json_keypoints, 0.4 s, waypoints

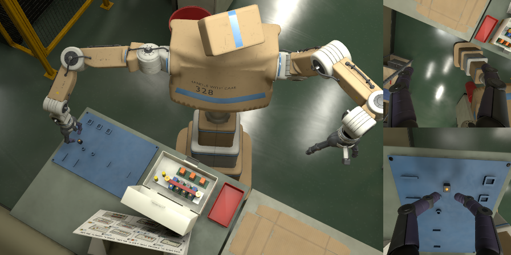R 187 -657 71, 0 0 -100, -92 39 0, 27, tips 0 -22 146, 0 21 147. L 378 373 517, 0 0 -100, 0 -100 0, 126, tips 0 75 146, 0 -74 147. Base. Camera 882 -37 1718, -43 -5 -90, -8 100 -1
{"right": {"points": [187.6, -657.3, 191.0, 208.8, -666.3, 71.0, 165.8, -647.9, 71.1], "thumb": [0.0, -21.9, 145.6], "index": [0.0, 21.5, 146.6]}, "left": {"points": [377.8, 372.6, 637.1, 377.6, 299.5, 517.1, 377.6, 445.6, 517.0], "thumb": [0.0, 74.5, 146.0], "index": [0.0, -74.1, 146.5]}, "base": [0.0, 0.0, 0.000]}

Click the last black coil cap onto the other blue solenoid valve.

{"right": {"points": [188.5, -654.1, 190.6, 210.1, -663.4, 70.5, 166.4, -644.6, 70.7], "thumb": [0.0, -21.7, 145.6], "index": [0.0, 22.2, 146.6]}, "left": {"points": [378.1, 372.7, 637.0, 377.8, 299.5, 517.1, 377.8, 445.6, 516.9]}}
